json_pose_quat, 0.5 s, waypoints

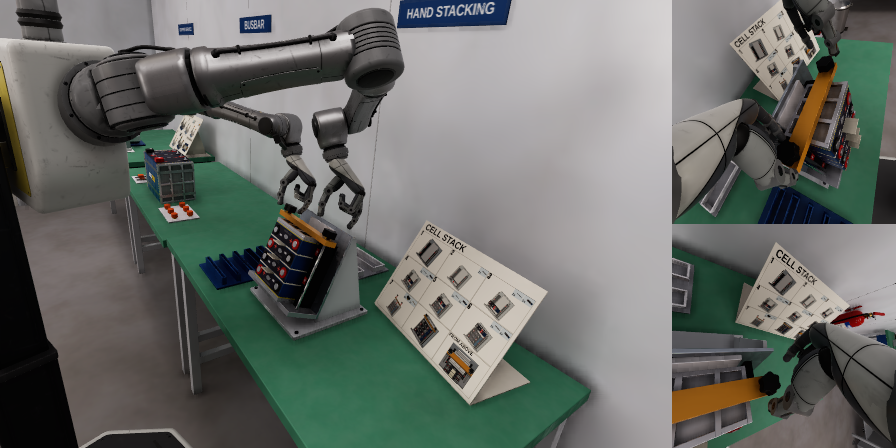R 534 -324 314, -40 11 -91, 48 -82 -31, 42, tips 12 10 134, 17 91 136, 7 47 80, -11 44 71. L 580 -119 281, -40 13 -91, -47 82 33, 31, tips 13 -18 134, 16 -83 136, 7 -47 80, -11 -43 71. Base. Camera -230 -896 682, 74 55 -38, 62 -78 7
{"right": {"position": [0.534, -0.324, 0.314], "rotation": [0.113, -0.936, -0.281, 0.179], "gripper": 0.042, "thumb": [0.012, 0.010, 0.134], "index": [0.017, 0.091, 0.136], "middle": [0.007, 0.047, 0.080], "ring": [-0.011, 0.044, 0.071]}, "left": {"position": [0.580, -0.119, 0.281], "rotation": [0.178, 0.273, -0.937, -0.124], "gripper": 0.031, "thumb": [0.013, -0.018, 0.134], "index": [0.016, -0.083, 0.136], "middle": [0.007, -0.047, 0.080], "ring": [-0.011, -0.043, 0.071]}, "base": [0.000, 0.000, 0.000]}

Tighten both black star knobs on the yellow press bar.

{"right": {"position": [0.550, -0.330, 0.351], "rotation": [0.183, -0.693, -0.690, 0.100], "gripper": 0.043, "index": [0.017, 0.091, 0.135], "ring": [-0.011, 0.043, 0.071]}, "left": {"position": [0.580, -0.120, 0.281], "rotation": [0.099, 0.689, -0.693, -0.188], "gripper": 0.030, "thumb": [0.013, -0.019, 0.134], "ring": [-0.011, -0.044, 0.070]}, "base": [0.000, 0.000, 0.001]}
